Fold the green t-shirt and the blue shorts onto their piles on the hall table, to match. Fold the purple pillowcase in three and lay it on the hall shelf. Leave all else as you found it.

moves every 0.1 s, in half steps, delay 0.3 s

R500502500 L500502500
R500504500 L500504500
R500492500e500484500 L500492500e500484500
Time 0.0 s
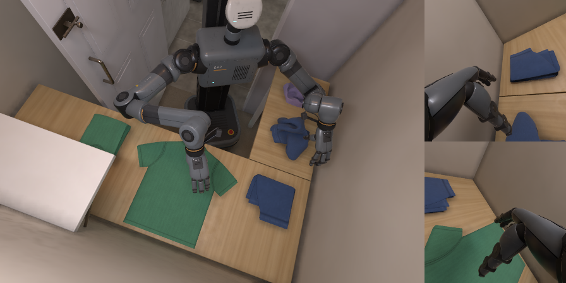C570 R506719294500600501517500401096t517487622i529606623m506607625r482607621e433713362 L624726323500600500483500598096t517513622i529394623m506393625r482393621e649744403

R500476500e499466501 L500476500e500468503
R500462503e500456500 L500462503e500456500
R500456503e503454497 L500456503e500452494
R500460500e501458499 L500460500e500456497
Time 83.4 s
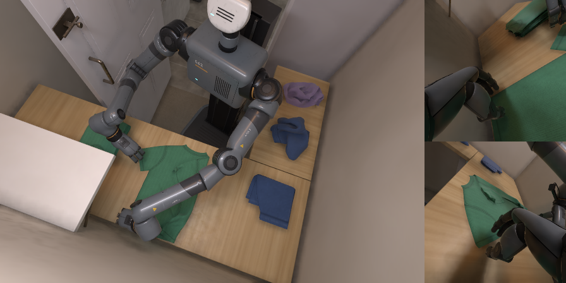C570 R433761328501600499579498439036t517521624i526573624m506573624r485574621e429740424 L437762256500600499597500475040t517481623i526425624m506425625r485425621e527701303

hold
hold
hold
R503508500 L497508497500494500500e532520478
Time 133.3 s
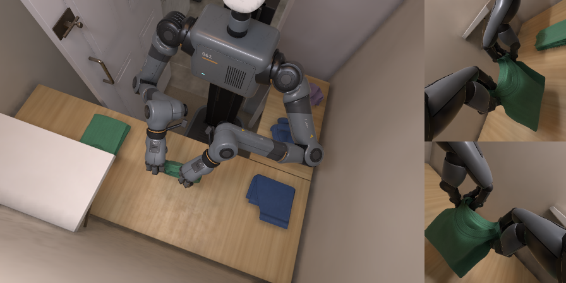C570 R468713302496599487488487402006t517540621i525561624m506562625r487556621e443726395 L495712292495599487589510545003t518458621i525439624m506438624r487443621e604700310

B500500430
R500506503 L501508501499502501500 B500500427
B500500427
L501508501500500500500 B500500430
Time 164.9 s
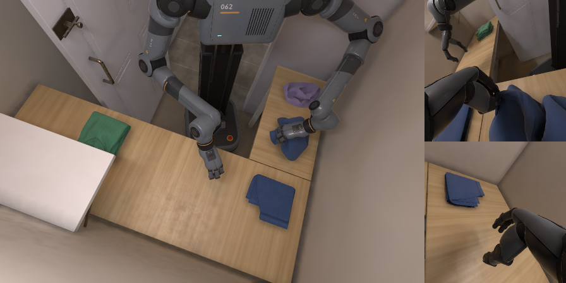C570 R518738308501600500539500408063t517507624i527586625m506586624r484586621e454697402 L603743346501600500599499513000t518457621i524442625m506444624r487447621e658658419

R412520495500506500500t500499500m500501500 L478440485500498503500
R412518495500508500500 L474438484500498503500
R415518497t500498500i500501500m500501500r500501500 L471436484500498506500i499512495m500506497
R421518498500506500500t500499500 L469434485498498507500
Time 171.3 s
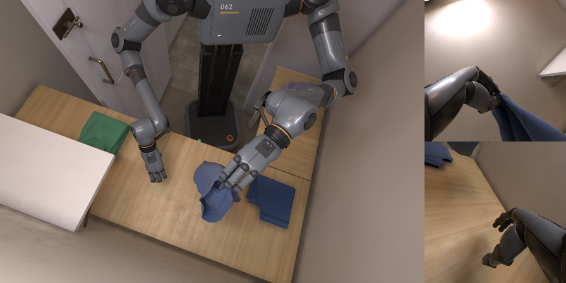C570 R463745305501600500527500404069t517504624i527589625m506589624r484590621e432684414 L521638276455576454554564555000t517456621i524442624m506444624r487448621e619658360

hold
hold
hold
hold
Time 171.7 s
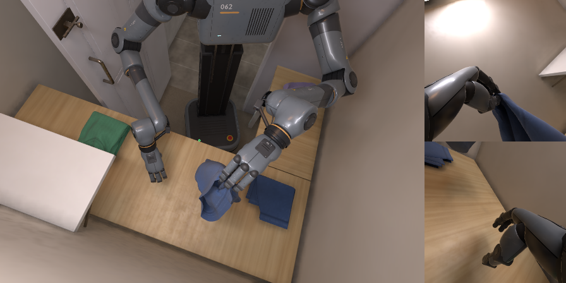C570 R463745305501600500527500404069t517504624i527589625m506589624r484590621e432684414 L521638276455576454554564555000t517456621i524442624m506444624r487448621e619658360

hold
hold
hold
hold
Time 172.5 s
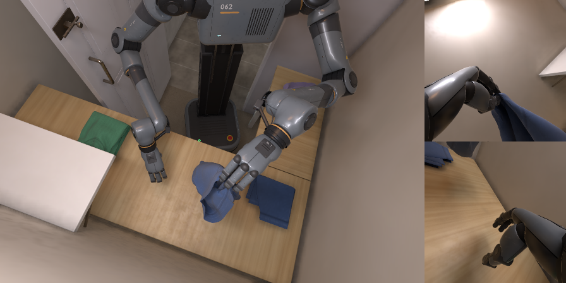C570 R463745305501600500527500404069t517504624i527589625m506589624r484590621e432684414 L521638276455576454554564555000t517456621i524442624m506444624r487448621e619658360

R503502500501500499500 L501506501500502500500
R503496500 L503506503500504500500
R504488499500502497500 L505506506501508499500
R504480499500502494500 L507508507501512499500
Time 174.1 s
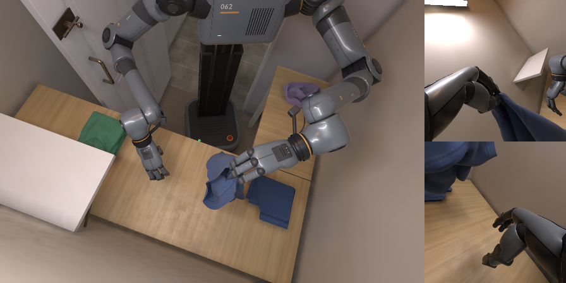C570 R470718303521598505523500403069t517504624i527589625m506589624r484590621e426678410 L528639282446582479577558528000t517456621i524442624m506444624r487448621e629645359

R514466492505500487500 L515510513502530493500
R513466488503502486500 L514510512502530493500
R513466485502502484500 L512508510500526494500
R515466483503502483500 L512506510500524494500
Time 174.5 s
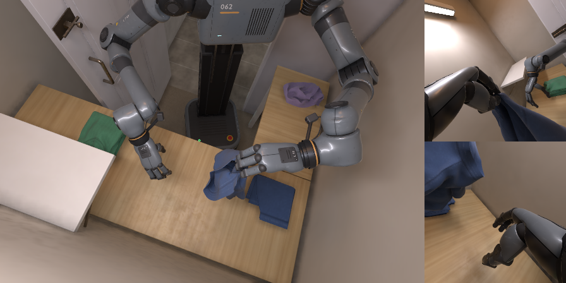C570 R473705302531595508522501402069t517504624i527589625m506589624r484590621e425676406 L532639286447585495584553507000t517456621i524442624m506444624r487448621e623643356

R516466482505502482500 L512506510502522496500e483480488
R515464478503502480500 L512506510502520496500
R513468476503502480500 L510508507499518496500
R513470476503500480500 L505508506500514497500
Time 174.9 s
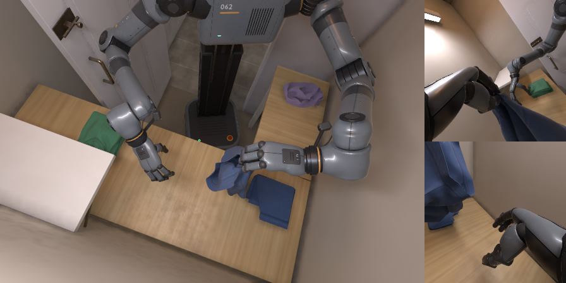C570 R476697299541591509520500402069t517504624i527589625m506589624r484590621e426676403 L534640289450587504586550491000t517456621i524442624m506444624r487448621e620641354

R512472478503500480500 L504508504500508497500
R512474478503502480500 L503508503500504497500
R513476479503502483500
R512478481503502486500 L501508501500502500500
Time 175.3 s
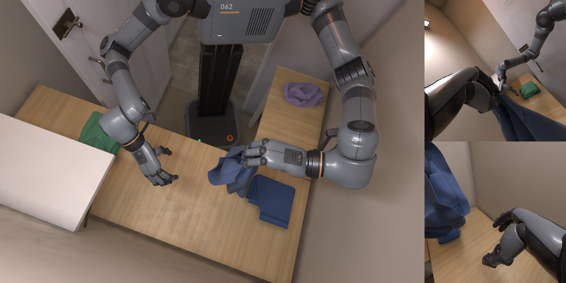C570 R480686293556582511520500402069t517504624i527589625m506589624r484590621e428676395 L536640291453588511585548479000t517456621i524442624m506444624r487448621e616638352

R510482485503502486500 L501508501
R507488487502500487500
R505496490500500492500
R503500494
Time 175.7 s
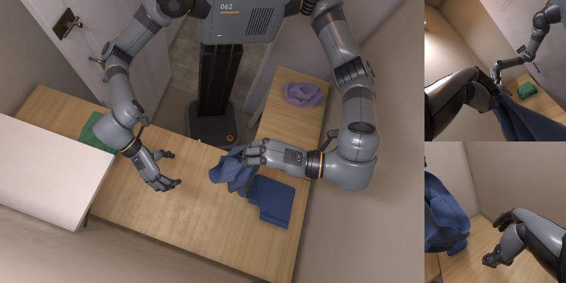C570 R483679289566574513518501402069t517504624i527589625m506589624r484590621e430677390 L537640291454588512585547478000t517456621i524442624m506444624r487448621e616638351

hold
hold
hold
R500508500
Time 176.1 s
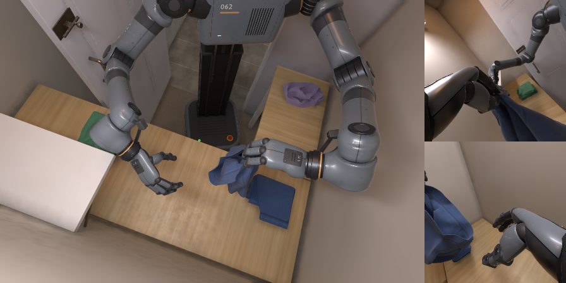C570 R485677287570570513518500402069t517504624i527589625m506589624r484590621e431677388 L537640291454588512585547478000t517456621i524442624m506444624r487448621e616638351

R500508500501500499500
hold
hold
hold
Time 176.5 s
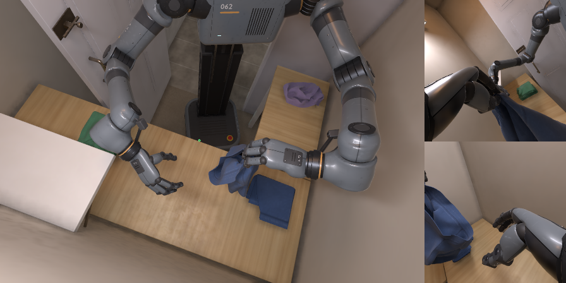C570 R485677287570570513518500402069t517504624i527589625m506589624r484590621e431677388 L537640291454588512585547478000t517456621i524442624m506444624r487448621e616638351

hold
hold
hold
Li499512496
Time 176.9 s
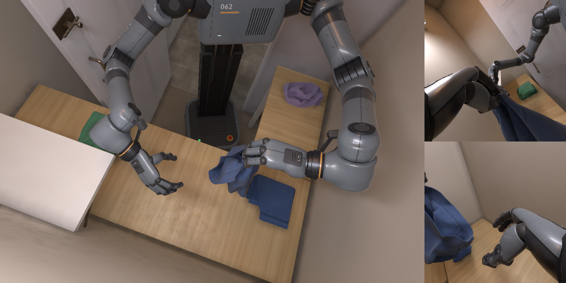C570 R485677287570570514518501402069t517504624i527589625m506589624r484590621e431677388 L537640291454588512585547478000t517456621i524442624m506444624r487448621e616638351

hold
hold
Lt502486494r500501500
Li499512495
hold
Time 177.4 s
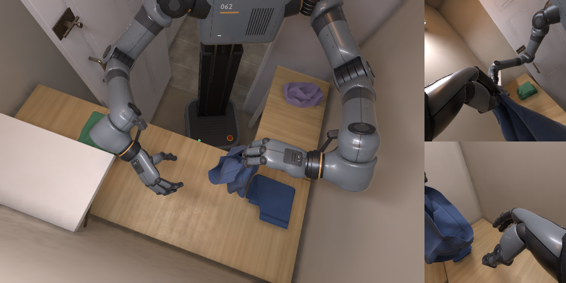C570 R485677287570570514518501402069t517504624i527589625m506589624r484590621e431677388 L537640291454588512585547478000t517457621i524443625m506444624r487448621e616638351

hold
hold
hold
hold
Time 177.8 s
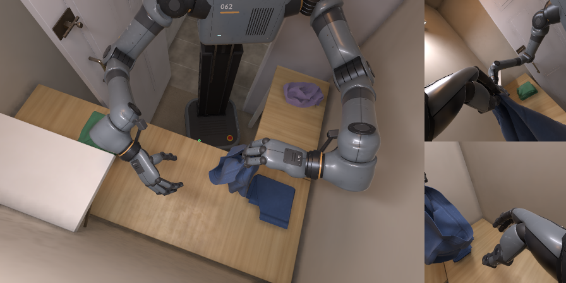C570 R485677287570570514518501402069t517504624i527589625m506589624r484590621e431677388 L537640291454588512585547478000t517457621i524443625m506444624r487449621e616638351

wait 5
R506506503497500500500r500499500
R513504505497498500500t500502500i500498500m500498500r500497500
R522502509497496500500t500503500m500499500
R532500511494494500500t500509500i500494500m500497500r500495500
R541498514492492500500t500503500i500496500m500496500
R548496516490490498500t500504500i500497500m500498500r500495500
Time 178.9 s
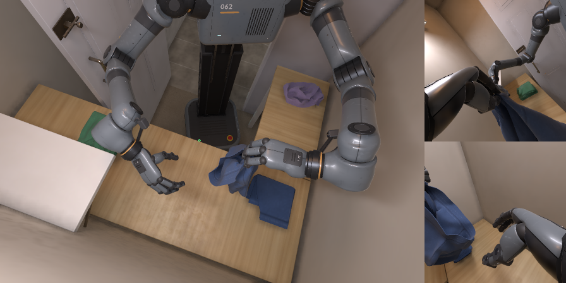C570 R486676288570570513519499402067t517505624i527588625m506589624r484588621e431677388 L537640291454588512585547478000t517457621i524443625m506444624r487449621e616638351

R552494517490490498500t501511499i499493500m500495500
R555494517490490498500t500504500i500495500r500496500
R553496519492490497500t500503500i500496500m500495500r500496500
R552496517492490497500t499501500i500496500m500495500r500495500
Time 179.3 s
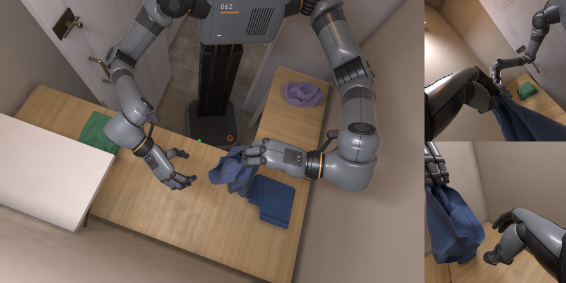C570 R497674291570571513526492404054t517513624i527582625m506585624r484582621e433679388 L537640291454588512585547478000t517457621i524443625m506444624r487449621e616638351

R549498517492492497500m500495500
R545498515492494497500t500502500i500499500m500499500r500497500
R538502511496494498500t501510499i500495500m500498500
R532502508497496500500t500501500i500499500m500500501
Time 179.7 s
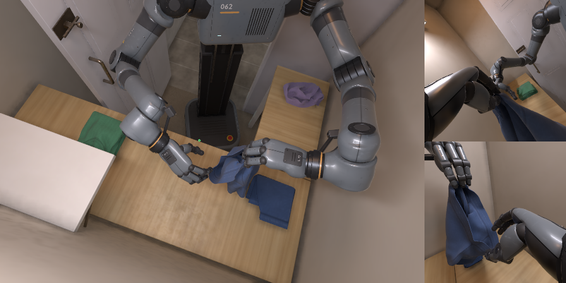C570 R508671294570570514533486406045t517516624i526577625m506579624r485578621e435680387 L537640291454588512585547478000t517457621i524443625m506444624r487449621e616638351

R524508508t500507499i500495499m500496500
R520512506499500499500t500496500i500501500m500498500
R517518506
R517522506t500496501
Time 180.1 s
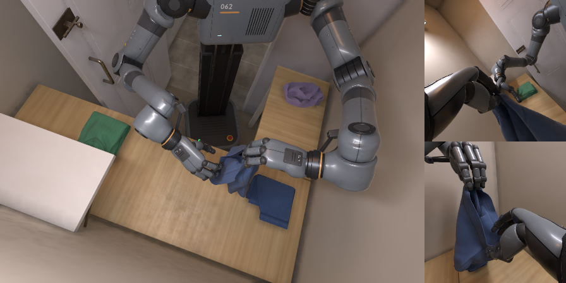C570 R516670297570570514536483408038t517521623i526574625m506577625r485576621e437682385 L537640291454588512585547478000t517457621i524443625m506444624r487449621e616638351

R515526505i500501500
R516526502
R513526502
R510524502
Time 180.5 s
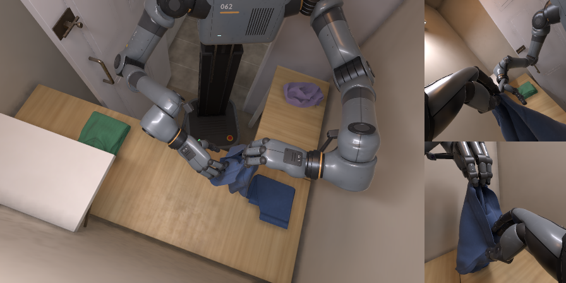C570 R520673298570570514536482408040t517519623i526574625m506575625r485576621e439683386 L537640291454588512585547478000t517457621i524443625m506444624r487449621e616638351

R507520502
R504516502
hold
R501508501
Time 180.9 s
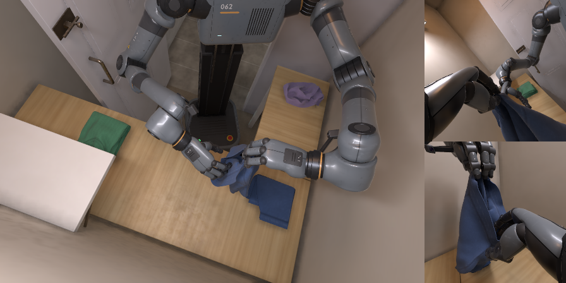C570 R522677298570570514535482408040t517519624i526575625m506575625r485576621e440684387 L537640291454588512585547478000t517457621i524443625m506444624r487449621e616638351

hold
hold
hold
hold
hold
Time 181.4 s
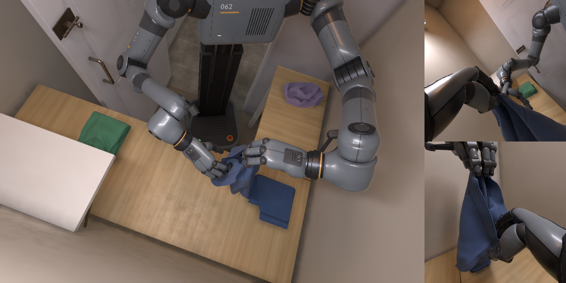C570 R523677298570570513535482408040t517519624i526575625m506575625r485576621e440685387 L537640291454588512585547478000t517457621i524443625m506444624r487449621e616638351

hold
hold
hold
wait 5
Rt500502500i500499500m500499500r500499500
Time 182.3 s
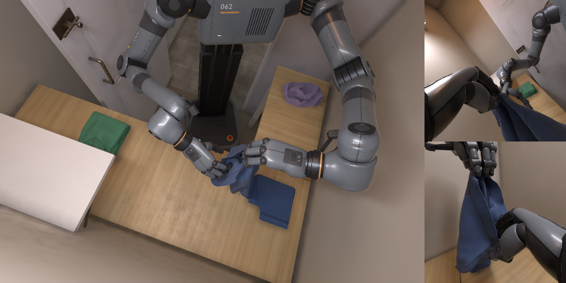C570 R523677298570570513535482408040t517519624i526575625m506575625r485576621e440685387 L537640291454588512585547478000t517457621i524443625m506444624r487449621e616638351

Rt500504500r501494500
Rt500501500i500500501r500497500
Rt500505500i500496500m500495500r500496500
Ri499495500r500497500
Ri499495500m500495500r500497500
R501508501t500508498i500495499m500498499r501494500
Rt500501500i500498500m500499500r500497500
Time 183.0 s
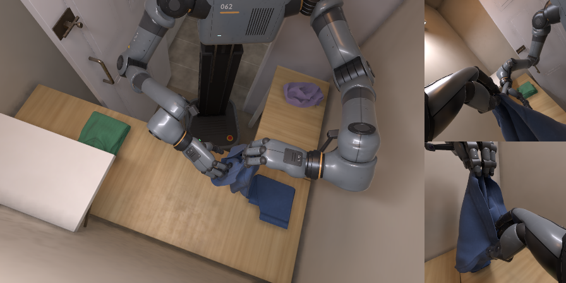C570 R523677298570570513535482408035t517522624i526573625m506573625r485572621e440685387 L537640291454588512585547478000t517457621i524443625m506444624r487449621e616638351

Rr500501500
R500508500t500500501i500497500m500497500r500497500
Rt500504500i499495500m500495500
R501508501t500505500
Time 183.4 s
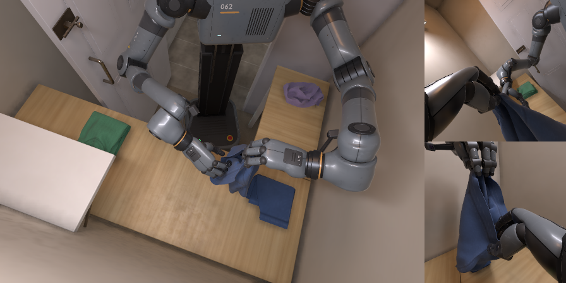C570 R523677298570570513535482408023t517528623i525567624m506568624r486566621e440685387 L537640291454588512585547478000t517457621i524443625m506444624r487449621e616638351

Rt500502499i500499500m500501500r500496500
Rt500508498i500496499m500499500r500495500
R500508500t500499500i500499500m500501500r500499500
Rt500504499i500497499m500498499r500497500
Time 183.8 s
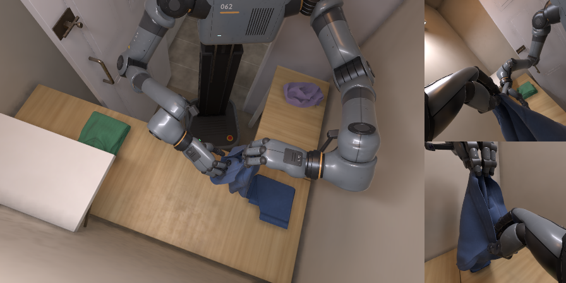C570 R523678298570570513535482408017t517531624i525563625m506564624r486563621e440685387 L537640291454588512585547478000t517457621i524443625m506444624r487449621e616638351

Rt501508498i500495499m500497499
Rt502516495i499491497m500495499
Rt503524490i499487495m500492498
Rt503524488i499486494m500492497r500498500
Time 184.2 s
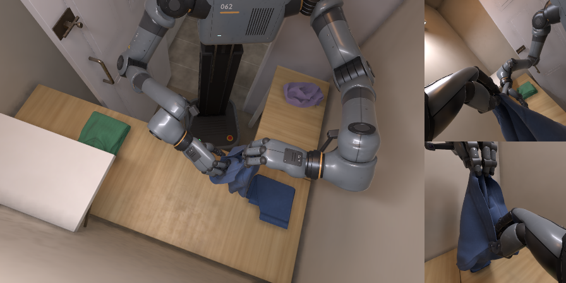C570 R523678298570570513535482408013t517533623i525561624m506564624r486560621e440685387 L537640291454588512585547478000t517457621i524443625m506444624r487449621e616638351

R501508501i499485494m500493498
Rt503521489m500494498r500498500
Rt503521489i499483493m500494498r500498500
Rt503522489r500498500
